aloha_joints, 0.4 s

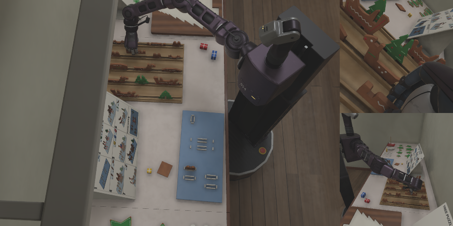R joints 76 90 -106 58 148 -68 -105, 323 -553 70, 1 0 -100, 62 78 0, 5, tips 13 29 105, 20 47 105, 5 46 106, -8 33 51, -18 33 46. Torso joints 657. Base. Camera 731 258 1485, -23 -29 -93, -80 60 0
[1.325, 1.571, -1.858, 1.011, 2.578, -1.194, -1.826, 0.06, 0.013, 0.029, 0.105, 0.020, 0.047, 0.105, 0.005, 0.046, 0.106, -0.008, 0.033, 0.051, -0.018, 0.033, 0.046, 0.657, 0.000, 0.000, 0.000]

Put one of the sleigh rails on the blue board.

[1.350, 1.602, -1.825, 1.097, 2.515, -1.174, -1.751, 0.02, 0.013, 0.031, 0.104, 0.020, 0.046, 0.105, 0.005, 0.045, 0.105, -0.008, 0.034, 0.053, -0.018, 0.033, 0.048, 0.657, 0.000, 0.000, 0.000]
